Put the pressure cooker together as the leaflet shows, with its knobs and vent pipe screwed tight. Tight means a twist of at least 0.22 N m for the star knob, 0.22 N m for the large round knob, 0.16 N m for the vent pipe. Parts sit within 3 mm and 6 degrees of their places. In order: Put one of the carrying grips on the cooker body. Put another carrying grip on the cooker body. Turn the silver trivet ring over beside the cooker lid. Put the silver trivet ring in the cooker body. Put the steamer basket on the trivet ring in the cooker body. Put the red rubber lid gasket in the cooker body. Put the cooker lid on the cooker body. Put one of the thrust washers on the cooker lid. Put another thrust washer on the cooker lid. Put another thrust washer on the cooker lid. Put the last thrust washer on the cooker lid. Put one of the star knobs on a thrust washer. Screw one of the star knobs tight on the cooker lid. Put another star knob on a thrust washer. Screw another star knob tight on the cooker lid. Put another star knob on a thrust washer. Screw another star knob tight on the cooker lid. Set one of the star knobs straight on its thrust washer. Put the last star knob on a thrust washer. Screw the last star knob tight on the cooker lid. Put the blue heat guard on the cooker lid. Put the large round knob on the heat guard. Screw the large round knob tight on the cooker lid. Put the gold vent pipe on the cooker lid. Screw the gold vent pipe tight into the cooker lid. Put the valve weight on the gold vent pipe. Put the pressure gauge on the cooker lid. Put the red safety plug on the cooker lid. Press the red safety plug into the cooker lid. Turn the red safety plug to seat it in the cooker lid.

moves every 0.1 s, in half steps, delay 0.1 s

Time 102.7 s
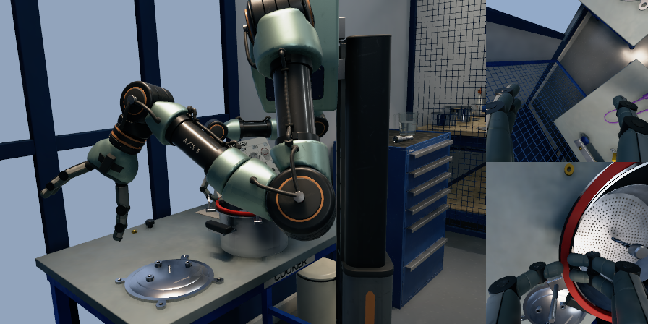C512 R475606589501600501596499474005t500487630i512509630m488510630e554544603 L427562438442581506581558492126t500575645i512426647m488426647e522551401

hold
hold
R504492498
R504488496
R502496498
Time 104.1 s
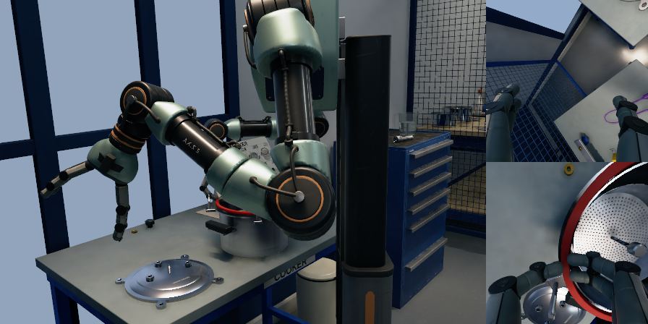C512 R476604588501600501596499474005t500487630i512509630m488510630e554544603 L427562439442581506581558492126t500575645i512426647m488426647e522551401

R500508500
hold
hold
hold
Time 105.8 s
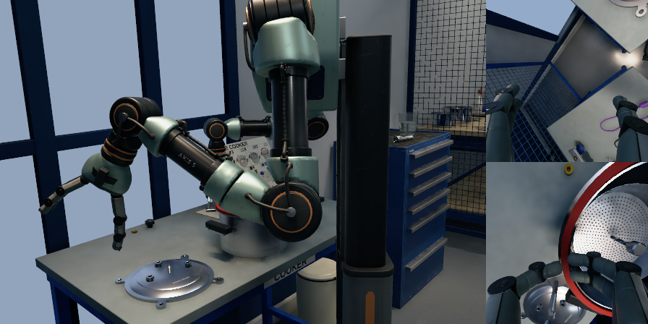C512 R475603588501600501596499474008t500485630i512510630m488511631e554543604 L423572445449586507586551494126t500575645i512426647m488426647e519560424

R464440477498526500500 L465574557505498462500
R437446460496552500500 L463574555508498461500
R424466451496574500500 L465574555508498461500
R426486449494586499500 L467574553505498462500
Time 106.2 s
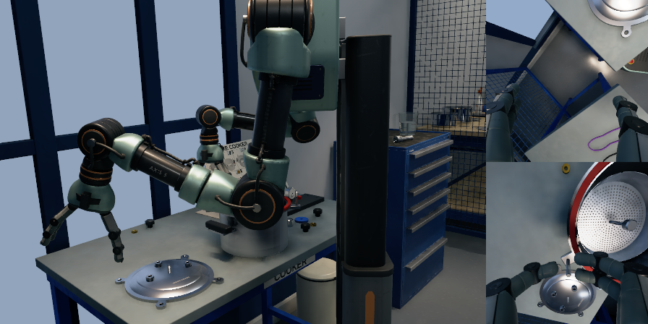C512 R468592584501600499590499456020t500481629i512517630m488518631e545548601 L416588458474596510596527496126t500575645i512426647m488426647e504560444

R432498450494592497500 L469576555505498466500
R442502457494588497500t500501500 L471570554504498472500
R445504461492588495500 L476562546504498480500
R445506463492592495500 L480552538501498486500
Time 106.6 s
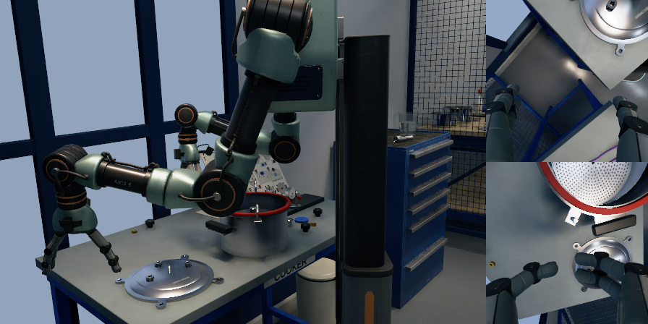C512 R453591575501600494546495411020t500480629i512518630m488518631e530559580 L409604469499599514600502498126t500575645i512426647m488426647e488555452

R447508463492592495500 L488538527
R449506463493592493500 L492524517
R449504463493590491500 L499512508502500500500
R447504463493592491500
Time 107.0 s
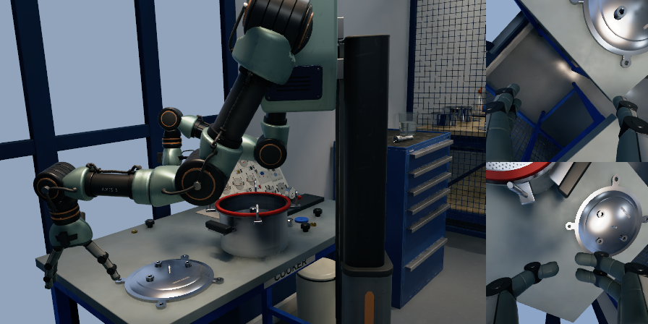C512 R442593568500599488482489402020t500481629i512518630m488518631e519560568 L405613476505599514600495499126t500575645i512426647m488426647e481551455

R445506461493592491500
R445504461491590489500
R443504461491590489500
R439504458491590487500
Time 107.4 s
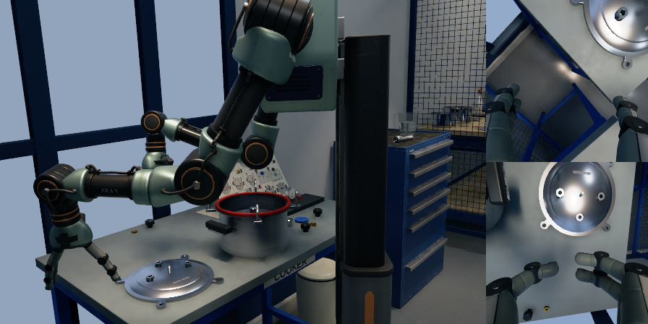C512 R431594560498599484425488435020t500481629i512518630m488518631e508559561 L405613476505599515600495499126t500575645i512426647m488426647e480551455

R436506456491590487500
R434508456491586487500
R441520461493568489500
R453530470495550491500
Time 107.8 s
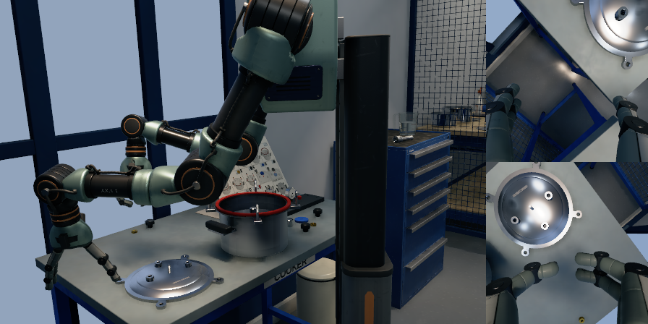C512 R417596551496598479400495493020t500481629i512518630m488518631e497554555 L405613476505599515600495499126t500575645i512426647m488426647e481551455

R475534484496530496500
R494528495498514500500
R504518500
hold
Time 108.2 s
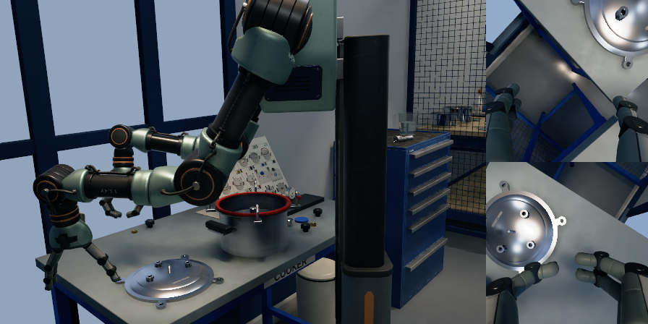C512 R410603546495597478402499518020t500481629i512518630m488518631e492552553 L405613476505599515600495499126t500575645i512426647m488426647e481551455

hold
R502498500500500500500
hold
hold
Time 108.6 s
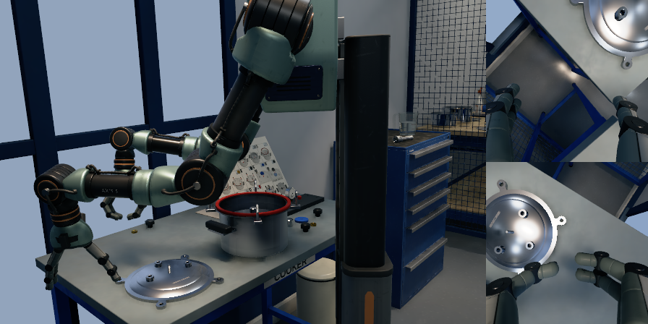C512 R411604546495597477402499519020t500481629i512518630m488518631e492552553 L405613476505599515600495499126t500575645i512426647m488426647e481551455

L500498500
hold
L500498498
hold
